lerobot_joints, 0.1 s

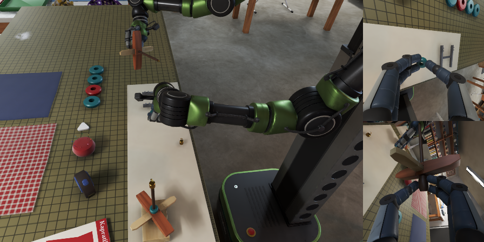R joints 26 41 46 43 -106 -88, 672 -273 233, 25 96 -10, 30 2 95, 14, tips 0 -16 145, 12 15 145, -12 14 146. L joints -9 17 79 68 -77 84, 615 -26 133, 25 -48 -84, -11 -88 47, 8, tips 0 12 144, 12 -13 146, -12 -14 147. Torso joints 761. Base. Camera 638 618 712, -13 -71 -70, -99 14 4
{"right_j1.pos": 25.6, "right_j2.pos": 41.0, "right_j3.pos": 45.9, "right_j4.pos": 42.8, "right_j5.pos": -105.9, "right_j6.pos": -88.0, "right_grip.pos": 11, "right_thumb_x.pos": 0.0, "right_thumb_y.pos": -16.5, "right_thumb_z.pos": 145.1, "right_index_x.pos": 11.5, "right_index_y.pos": 14.8, "right_index_z.pos": 145.3, "right_middle_x.pos": -11.5, "right_middle_y.pos": 13.6, "right_middle_z.pos": 146.3, "left_j1.pos": -9.0, "left_j2.pos": 17.0, "left_j3.pos": 78.9, "left_j4.pos": 67.7, "left_j5.pos": -77.0, "left_j6.pos": 84.4, "left_grip.pos": 6, "left_thumb_x.pos": 0.0, "left_thumb_y.pos": 11.8, "left_thumb_z.pos": 143.7, "left_index_x.pos": 11.5, "left_index_y.pos": -12.6, "left_index_z.pos": 146.2, "left_middle_x.pos": -11.5, "left_middle_y.pos": -14.0, "left_middle_z.pos": 146.6, "t1.pos": 761.2, "forward.pos": 0.0, "left.pos": 0.0, "turn_left.pos": 0.0}

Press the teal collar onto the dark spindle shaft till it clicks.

{"right_j1.pos": 25.6, "right_j2.pos": 41.0, "right_j3.pos": 45.8, "right_j4.pos": 42.8, "right_j5.pos": -105.9, "right_j6.pos": -88.0, "right_grip.pos": 0, "right_thumb_x.pos": 0.0, "right_thumb_y.pos": -2.0, "right_thumb_z.pos": 139.8, "right_index_x.pos": 11.5, "right_index_y.pos": 3.0, "right_index_z.pos": 140.6, "right_middle_x.pos": -11.5, "right_middle_y.pos": -0.7, "right_middle_z.pos": 140.1, "left_j1.pos": -8.6, "left_j2.pos": 13.0, "left_j3.pos": 84.1, "left_j4.pos": 78.7, "left_j5.pos": -76.1, "left_j6.pos": 77.4, "left_grip.pos": 0, "left_thumb_x.pos": 0.0, "left_thumb_y.pos": -16.5, "left_thumb_z.pos": 127.3, "left_index_x.pos": 11.5, "left_index_y.pos": 12.8, "left_index_z.pos": 133.7, "left_middle_x.pos": -11.5, "left_middle_y.pos": 13.3, "left_middle_z.pos": 132.2, "t1.pos": 761.2, "forward.pos": -0.1, "left.pos": 0.0, "turn_left.pos": 0.0}
